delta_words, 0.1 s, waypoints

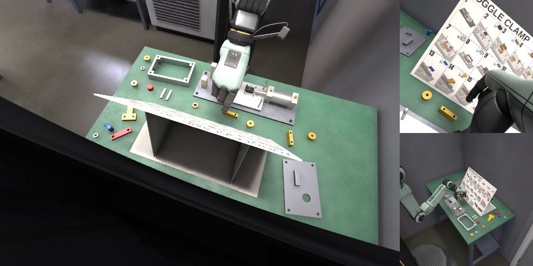R 88 503 342, 0 100 0, -40 0 -92, 41, tips 20 17 149, 20 102 150, 8 52 89, -13 48 80. Base. Camera 1405, -1 92 40, 100 1 0

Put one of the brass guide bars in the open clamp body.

R left 1 down 7 near 5 tipaway 0 close 16t500511500i500486500m500500499r500500500 B499500500
